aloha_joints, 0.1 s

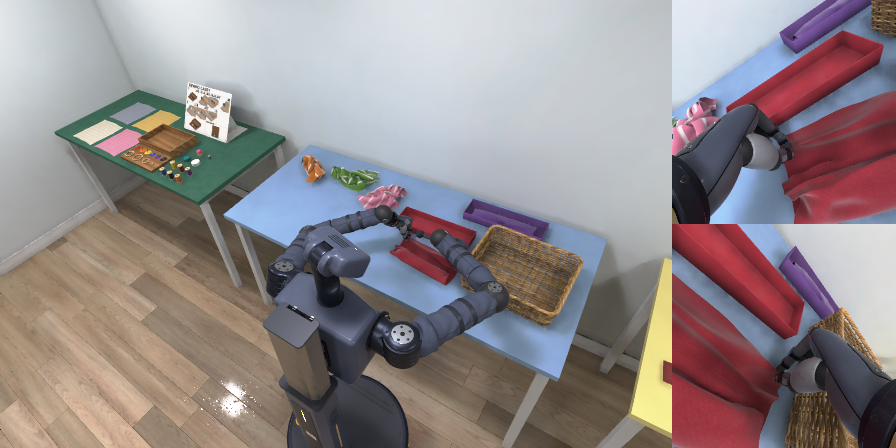R joints 88 31 -94 90 50 -78 66, 640 -152 41, -2 -19 -98, 100 -8 -1, 0, tips 13 40 125, 16 52 126, 6 44 67, -10 42 60, -22 40 54. L joints 67 26 -63 84 48 -70 51, 658 70 39, -3 -19 -98, -100 8 2, 0, tips 16 -38 125, 17 -51 126, 6 -44 67, -10 -42 60, -22 -40 54. Torso joints 580. Base. Camera -466 -513 1336, 55 48 -69, 58 -81 -10
[1.164, 0.456, -1.104, 1.467, 0.830, -1.227, 0.890, 0.00, 0.016, -0.038, 0.125, 0.017, -0.051, 0.126, 0.006, -0.044, 0.067, -0.010, -0.042, 0.060, -0.022, -0.040, 0.054, 1.531, 0.537, -1.648, 1.566, 0.877, -1.365, 1.156, 0.00, 0.013, 0.040, 0.125, 0.016, 0.052, 0.126, 0.006, 0.044, 0.067, -0.010, 0.042, 0.060, -0.022, 0.040, 0.054, 0.580, 0.000, 0.000, 0.000]

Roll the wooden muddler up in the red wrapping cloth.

[1.165, 0.470, -1.099, 1.507, 0.832, -1.251, 0.907, 0.00, 0.016, -0.047, 0.122, 0.018, -0.043, 0.123, 0.006, -0.044, 0.067, -0.010, -0.042, 0.059, -0.021, -0.040, 0.054, 1.542, 0.552, -1.641, 1.607, 0.884, -1.392, 1.168, 0.01, 0.016, 0.048, 0.123, 0.018, 0.044, 0.123, 0.006, 0.044, 0.067, -0.010, 0.042, 0.059, -0.022, 0.040, 0.054, 0.580, 0.000, 0.000, 0.000]
